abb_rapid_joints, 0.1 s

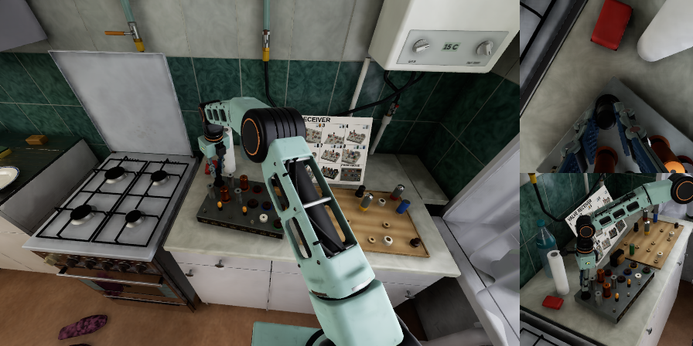R joints -27 59 12 56 -9 59 -10, 612 382 123, 9 11 -99, 73 -68 0, 23. Torso joints 432. Base. Camera 2 143 713, 72 7 -69, 10 -100 0
MoveAbsJ [-26.8,58.5,12.1,55.6,-9.5,58.8,-10.4], vmax, fine, tool0;
g_MoveTo 23.3;
Set_torso [432.3];
Set_base [0.0,0.0,0.0];

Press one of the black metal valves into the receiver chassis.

MoveAbsJ [-26.7,58.8,12.1,56.0,-9.5,58.2,-10.5], vmax, fine, tool0;
g_MoveTo 0.0;
Set_base [-0.2,-0.1,0.0];
